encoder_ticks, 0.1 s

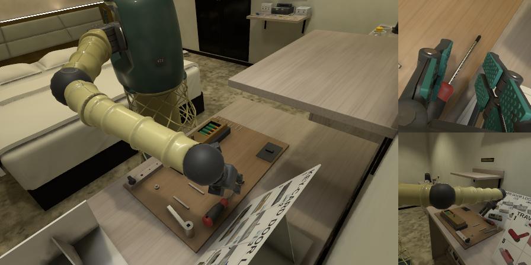R joints 91 20 78 53 -50 -83 -106, 921 -39 84, -30 45 -84, 73 67 9, 41. Torso joints 605. Base. Camera 1304 -265 620, -74 29 -61, 42 90 -9
3078,2275,2936,2652,1484,1099,838,41,605,0,0,2048

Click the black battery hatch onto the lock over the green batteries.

3083,2243,2935,2706,1411,1114,769,28,607,0,0,2048
